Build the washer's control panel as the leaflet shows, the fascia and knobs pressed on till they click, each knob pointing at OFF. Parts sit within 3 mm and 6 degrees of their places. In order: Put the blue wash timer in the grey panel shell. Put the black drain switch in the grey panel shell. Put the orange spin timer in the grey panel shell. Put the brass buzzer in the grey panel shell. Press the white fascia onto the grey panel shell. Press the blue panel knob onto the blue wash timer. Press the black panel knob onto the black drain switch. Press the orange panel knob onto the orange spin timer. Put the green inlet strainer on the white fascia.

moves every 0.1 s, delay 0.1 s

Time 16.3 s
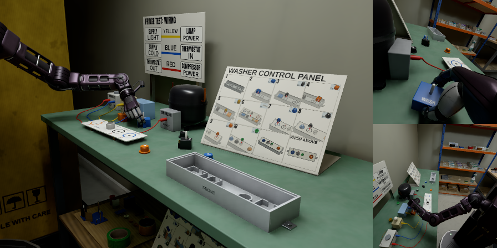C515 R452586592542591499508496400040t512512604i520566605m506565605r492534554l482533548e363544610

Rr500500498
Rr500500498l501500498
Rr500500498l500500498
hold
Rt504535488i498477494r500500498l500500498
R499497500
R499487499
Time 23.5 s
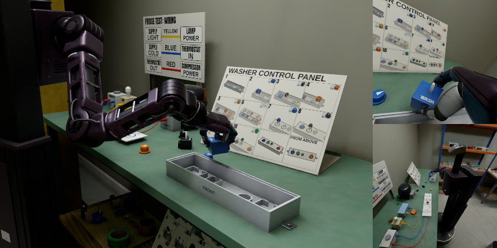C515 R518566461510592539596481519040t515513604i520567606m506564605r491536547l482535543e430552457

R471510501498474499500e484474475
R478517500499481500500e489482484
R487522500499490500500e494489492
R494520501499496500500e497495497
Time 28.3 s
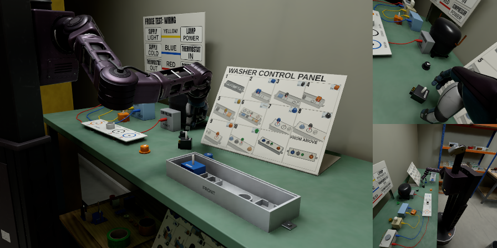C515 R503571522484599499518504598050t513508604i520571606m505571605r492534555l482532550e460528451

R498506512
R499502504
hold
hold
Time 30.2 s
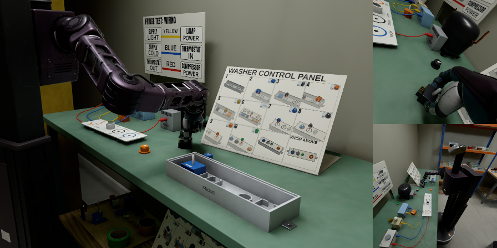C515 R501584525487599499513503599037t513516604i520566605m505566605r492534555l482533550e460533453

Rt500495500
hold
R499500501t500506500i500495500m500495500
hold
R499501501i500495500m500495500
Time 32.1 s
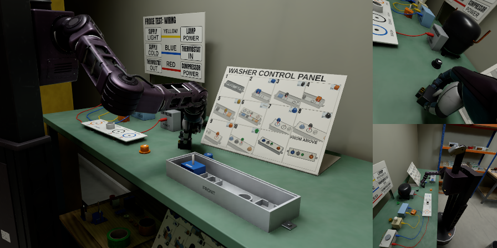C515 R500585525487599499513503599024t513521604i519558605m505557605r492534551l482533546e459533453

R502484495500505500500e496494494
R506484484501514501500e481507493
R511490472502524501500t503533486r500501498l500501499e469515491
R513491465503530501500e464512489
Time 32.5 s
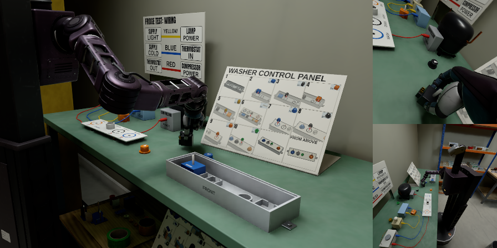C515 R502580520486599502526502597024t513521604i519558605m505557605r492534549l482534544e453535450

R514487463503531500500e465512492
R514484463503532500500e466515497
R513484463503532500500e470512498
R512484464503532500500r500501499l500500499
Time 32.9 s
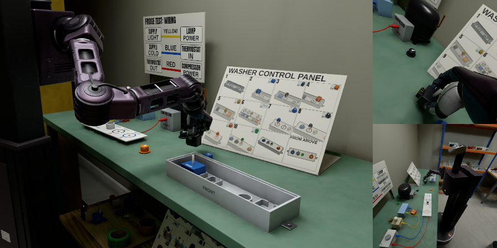C515 R509575504489599513565498576024t513521604i519558605m505557605r492535548l482535543e439539448

R511485464503533499500
R509487465503533498500
R507489465503532498500
R505492465503532498500
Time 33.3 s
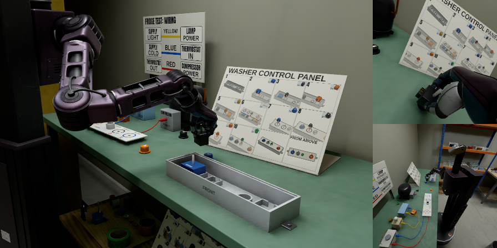C515 R513569488498598521592494538024t513521604i519558605m505557605r492535547l482535543e429541448

R505496466502532497500
R504499466501532497500
R502501466501533497500
R501501467501532496500
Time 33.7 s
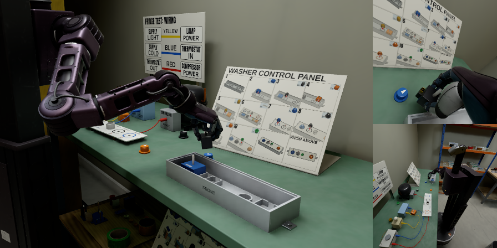C515 R515567472511597522599490494024t512521604i519558605m505557605r492535547l482535543e421546451

R502502467501532496500e492515513
R502503468501532496500
R501504469500532496500
R500507471499530497500t502533486r499501500
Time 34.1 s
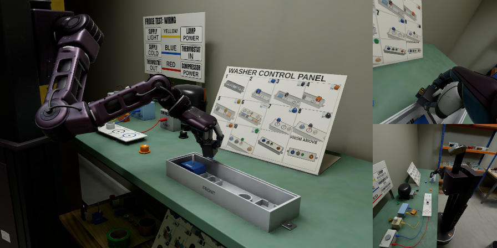C515 R515568457526595516585485450024t512521604i519558605m505557605r492535547l482535543e419553457

R500510475499526497500
R501515483499518498500
R501518491499511499500
R500513497499505500500
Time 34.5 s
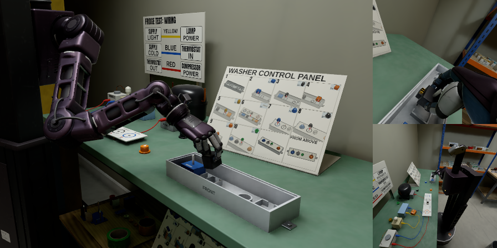C515 R515573447533594506565482426024t511521604i519558605m505558605r491536547l482535543e420560464

hold
hold
R500500502
hold
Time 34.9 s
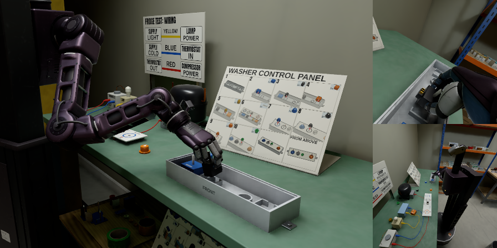C515 R515575446533594505563482424024t511521604i519557605m505558605r491536547l482535543e420560465

R500503502500501499500
R500508504501503498500
R499511504502504498500
R499510503
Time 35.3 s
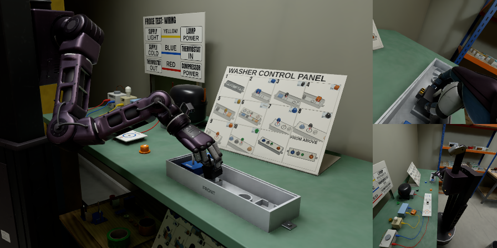C515 R515578447535594505560482422024t511521604i519557605m505558605r491536547l482535543e420562468

R498507502
R496503502
R494501502
R494501501500500501500
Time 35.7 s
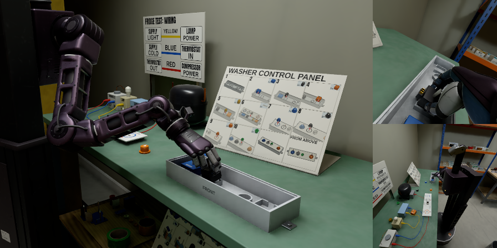C515 R514581447535594505559482421024t511521604i519557605m505558605r491536547l482535543e418563469

R498501501501500505500e504492488
R502502501503500512500t505532486m500482492e514483476
R504504500504500516500e522478471
R505505500504500516500e525476472
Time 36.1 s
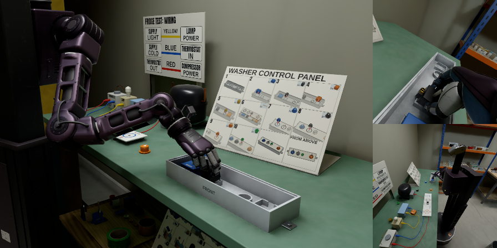C515 R514582447523597508561492421024t512521604i519558605m505558605r491536547l482535543e422558462

R504505501503500513500e521479478
R504503501501500508500e514484486
R503503501e508490491
R502503501500500501500e504492493
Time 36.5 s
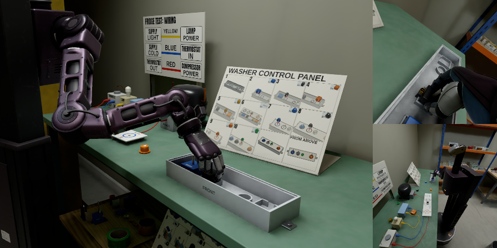C515 R515584447511599511561502421024t512521604i519557605m506558605r491536547l482535543e428551455

Re502495495
hold
hold
hold
Rt502518495i500491498m499491497e500497498
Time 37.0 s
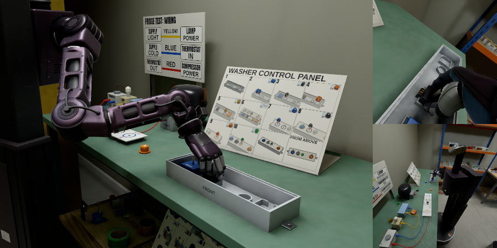C515 R516584447511599511561502421024t512521604i519557605m506557605r491536547l482535543e428550454

R500500501t500501500i500500501m500499500
R500499501t500498500i500502500m500502500e500492493
R500496502500499500500t500497500i499504500m500504500e501490491
R499481503t500494500i500507500m500507500r500500501l500500501e502483487
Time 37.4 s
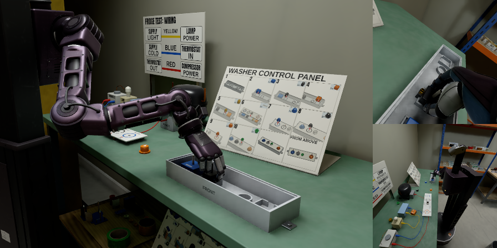C515 R516584447510599511561502421029t512518604i519559606m505559605r491536547l482535543e428547451

R497465505500497499500t501495500i500506500r501497503l501498504e501477483
R490460515499488498500t501498500i501502500m500503500r500499504l500499503e492476483
R483464525499479497500r500498504l501499505
R477473533499472496500m500499500r500500505
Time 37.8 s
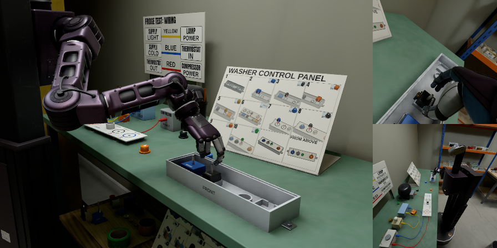C515 R514571450511599511570500428038t512514604i520564606m505565605r492534550l482534546e427540446

R475482536499469495500t500501500l501499503
R474489538500468494500l500499502e467501503
R474493539501467494500r500500502l500500501e468510510
R474496539501467495500l500500501e471516514
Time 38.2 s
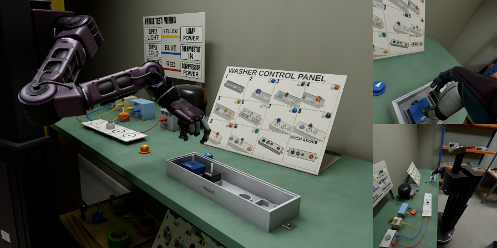C515 R503564467513598516595493469036t513515604i520564606m505564605r492534555l482533550e412538446

R474499539501467495500e475516515
R474501540502467495500e478514514
R474503541503467495500e482513514
R474504540504467496500e487507509
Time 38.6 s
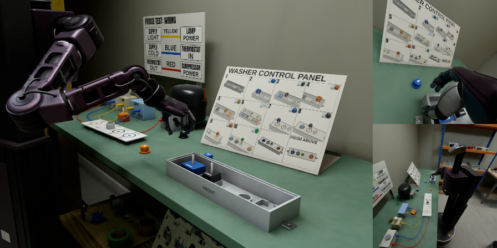C515 R493564484510597523598486514036t513515604i520564606m505564605r492534556l482533550e403544452

R474504541504467496500e492500503
R475505541504467496500e497496498
R475506542505467497500e504498497
R474507542505467498500
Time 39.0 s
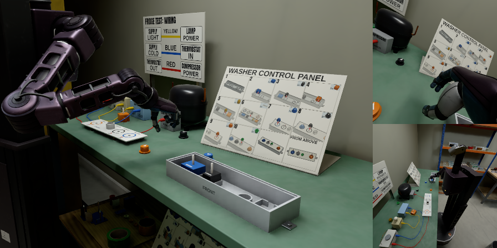C515 R483566502503595531581480555036t513515604i520564606m505564605r492534556l482533550e401543452

R474507542505467498500
R475506542505467498500
R475506542505467499500
R475506543504466500500
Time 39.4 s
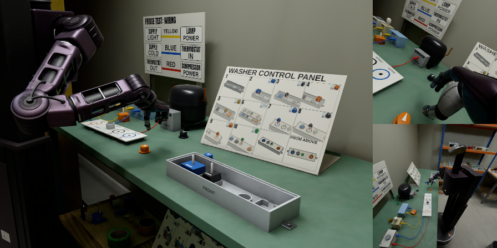C515 R472568519490593535548473584036t513515604i520564606m505564605r492534556l482533550e409545451

R476506544504466500500
R477505545504467500500e551509506
R477504546503467500500e558508510
R478503547503467499500e569502514
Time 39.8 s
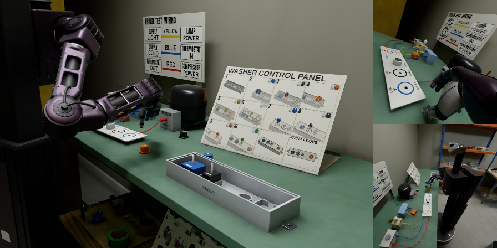C515 R461570537474591531505469595036t513515604i520564606m505564605r492534556l482533550e429548453

R479503547502467499500e575500523
R480503547502467499500e580495533
R480501547501467499500e574499546
R481499546501468497500e565500558
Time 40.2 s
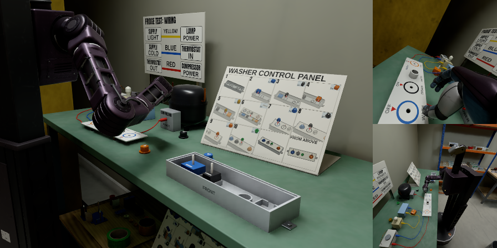C515 R452571554464591520466467588036t513515604i520564606m505564605r492534556l482533550e452548460

R482497546501468496500e556500566
R483497546502469496500e544501574
R483496547502469495500e532501579
R483495548503468494500e523498584
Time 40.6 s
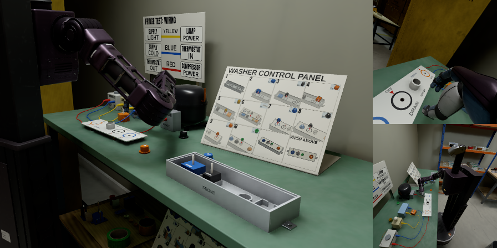C515 R443570573463593503426469560036t513515604i520564606m505564605r492534556l482533550e478549494

R484495549504467494500e518489586
R484496549504468494500e515476584
R483495550505468494500e512462584
R484496549506469494500e504453582
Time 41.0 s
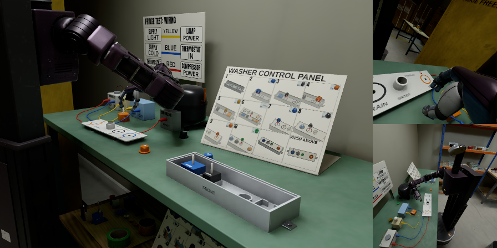C515 R436569593472596492405474518036t513515604i520564606m505564605r492534556l482533550e485540530

R483496549507469495500e493446581
R484498549507470495500e479442579
R486501548508472495500e466441574
R490506538508479495500e464456556
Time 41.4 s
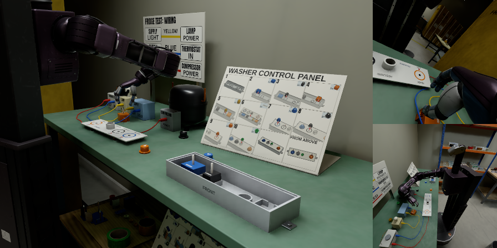C515 R430569612482598491406480474036t513515604i520564606m505564605r492534556l482533550e477518563

R494511525506486497500e468475537
R497509511503493498500e481489518
hold
hold
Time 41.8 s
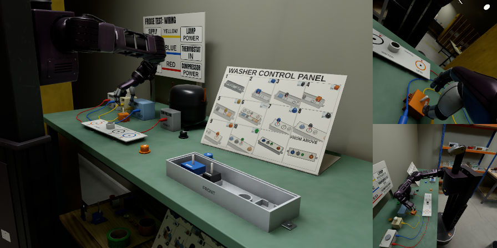C515 R428572619486599494409484461036t513515604i520564606m505564605r492534556l482533550e468511573

hold
hold
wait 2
R498500498
hold
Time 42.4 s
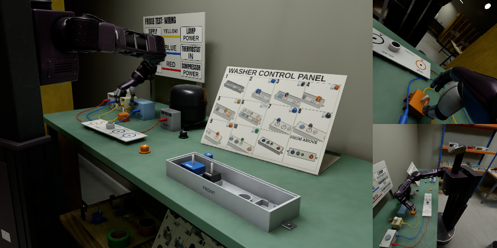C515 R428572618486599494409485461036t513515604i520564606m505564605r492534556l482533550e468511572

hold
hold
R498513499t500490500i500511500m500510500
R497526498501499500500
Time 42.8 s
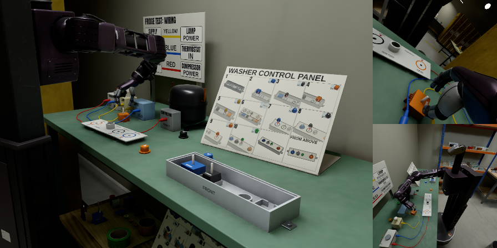C515 R428573618486599494409485461039t512513604i520565606m505565605r492534556l482533550e468512572

R496529497t500491500m500509500
R496523498
R497513499
hold
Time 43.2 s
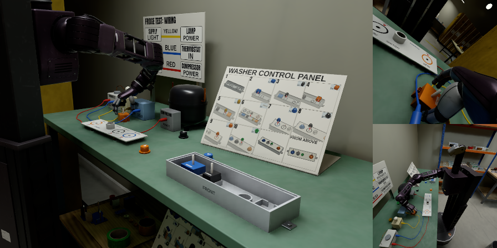C515 R427583617486599494410485460057t512505604i520574606m506574605r492534556l482533550e465518573

R499500500
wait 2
Rt500506500i500497500m500495500
R499500499
R499501500i500496500m500495500
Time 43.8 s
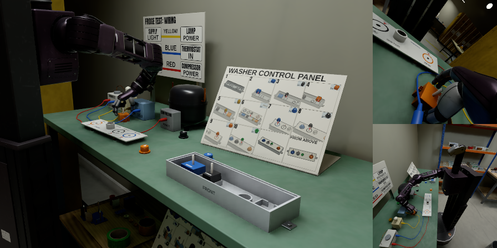C515 R427583617486599495409485460051t512508604i520572606m505571605r492534556l482533550e465519573

Rt500505500i500496500m500495500
R498501500t500504500i500496500m500495500
R499501499t500504500i500496500m500495500
R499501499t500499500i500495500m500499500
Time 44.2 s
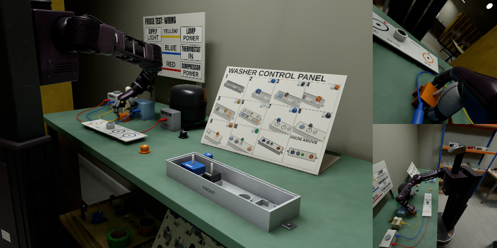C515 R427584618486599494409485460043t513512605i520568606m505567606r492534556l482533550e465519573

R499501499i500495500
Rt501506499i500497499m500496499
R499502500t502521496i499492498m500490497r500500498l500500498
Rt503534490i499486497m499484495
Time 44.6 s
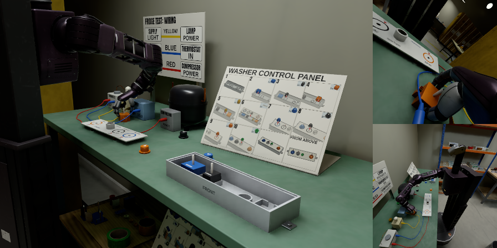C515 R427584617486599495409485460040t513512604i520565605m506565605r492534555l482533550e465519573

Rt503536488i498484496m499483494r500500497l501500498
R498500499t503536488i498482496m499482494l501501498
Rr500500498
Rm500481494r500500498l500500498
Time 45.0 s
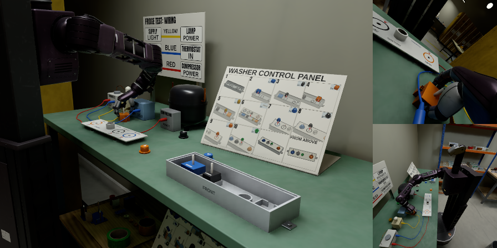C515 R427585617486599495409485460038t512514604i519565605m505565605r492534553l483533547e465519573

R499491499500501500500r500500498l500500498
R500475499e511482498
R507459493500506500500m499482494r500500498l500500498e526470489
R517450483500513500500e543464470
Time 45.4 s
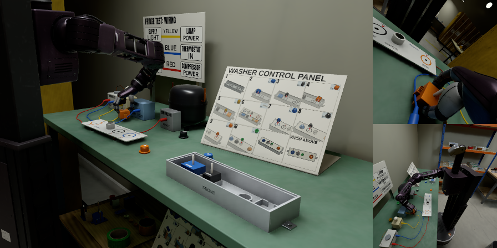C515 R428576617486599495408485463038t512514604i520565605m506564605r492534550l482533545e470513571

R529454472500521500500e553467451
R538465463500528501500r500501498l500501499e554471437
R542477458499532501500
R541486457499534501500
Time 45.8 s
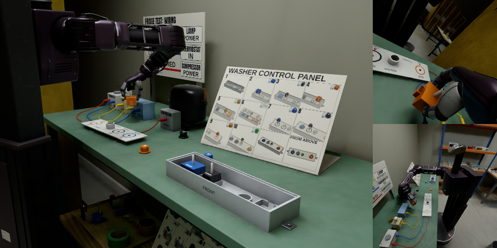C515 R440562606485599500401485493038t512514604i519565605m505564605r492534548l482534544e486503554

R540491457499534500500
R539494456499533500500
R538496456499533500500r499501499l500501499
R538497457500533500500
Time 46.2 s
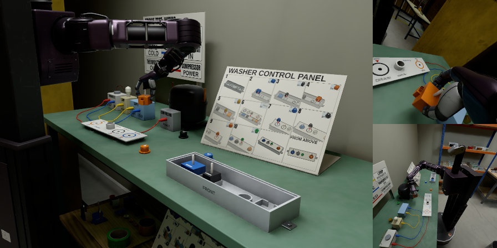C515 R458559589487599506409485539038t512514604i519565605m505564605r492535548l482534543e499498522

R538499456500533500500
R538500456500533500500e486501426
R538501457499533501500e479505430
R538501458500533501500e473509435
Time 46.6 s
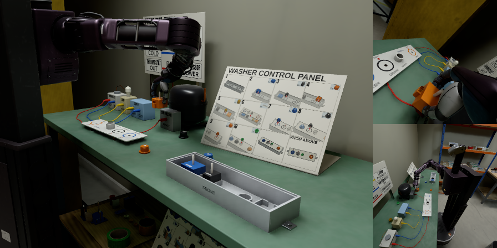C515 R477559570491599512442485580038t512514604i519565605m505564605r491536547l482535543e494499483

R537502457500533500500e467513439
R535501456499532500500e464513445
R534502454500533500500
R533503452500533500500
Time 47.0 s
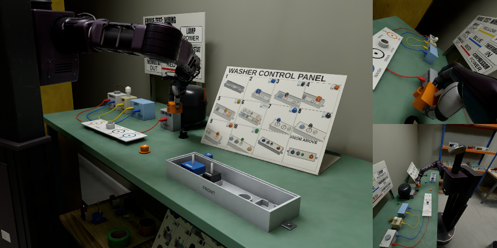C515 R491559554496599515479484596038t512514604i519565605m505564605r491536547l482535543e483503465

R531503451500533500500
R530502451500533500500e460503468
R528503450500533500500
R528504447501533501500
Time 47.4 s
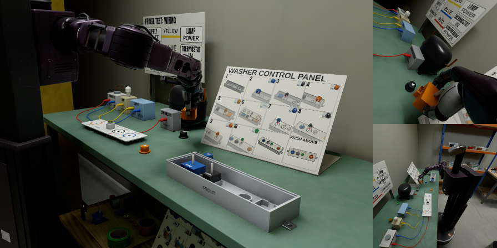C515 R507561530504599517531483594038t512514604i519565605m505564605r491536547l482535543e462505446

R526504446501533500500e464498480
R525504444501533500500e464503483
R522503444501533500500e465507486
R520503443502533500500
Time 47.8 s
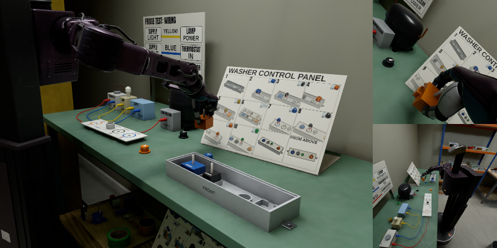C515 R517562506510598516570482569038t512514604i519565605m505564605r491536547l482535543e448506439

R519503442502534499500
R518504441501533499500e475507494
R518504441501533499500e484499496
R518504441501533498500e489497497
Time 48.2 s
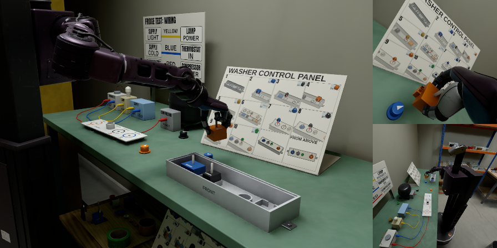C515 R525564480518598512593479529038t512514604i519565605m505564605r491536547l482535543e437509436

R518504441501533498500e493503499
R517504441501533498500e497505500
R517503440501533497500e501505501
R517502440500534497500e505512503
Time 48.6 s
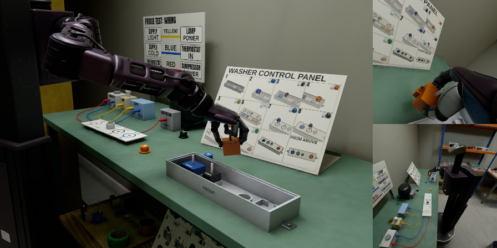C515 R531566454525597505596477484038t512514604i519564605m505564605r491536547l482535543e435510436

R517502440500534497500
R516502441500533497500
R515504441500533497500
R514508443499532497500
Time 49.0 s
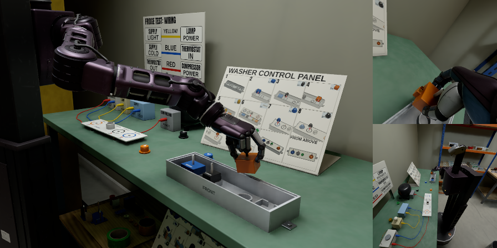C515 R537567427528596494577474442038t512514604i519564605m505564605r491536547l482535543e439518439

R511513454499526498500
R507517470499517499500
R504514486498509499500
R502506496
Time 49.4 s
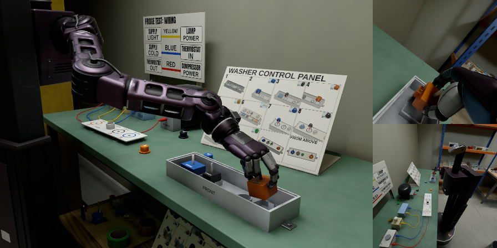C515 R539574412528595486558472423038t512514604i519564605m505564605r491536547l482535543e446524443

R501500501499501500500
Ri499484497r500501500
hold
hold
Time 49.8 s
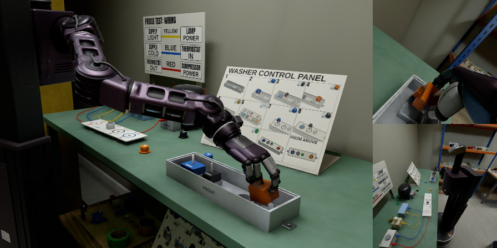C515 R539574412527595485557472423038t512514604i520565605m505564605r491536547l482535543e447525443

hold
R500498502
R501498503
hold
hold
